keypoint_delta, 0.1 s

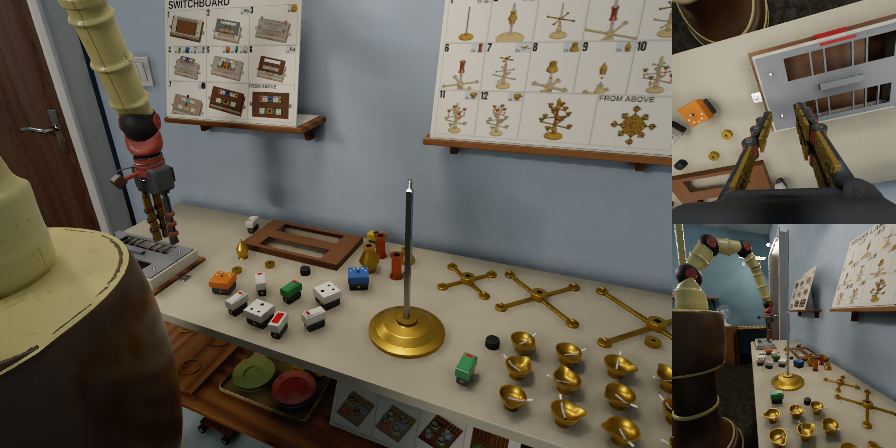R -445 490 973, -1 100 0, -79 -1 61, 38. Base. Camera 593, -2 45 89, 100 5 0

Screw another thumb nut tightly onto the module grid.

R557501489512499517493500480 B500500500
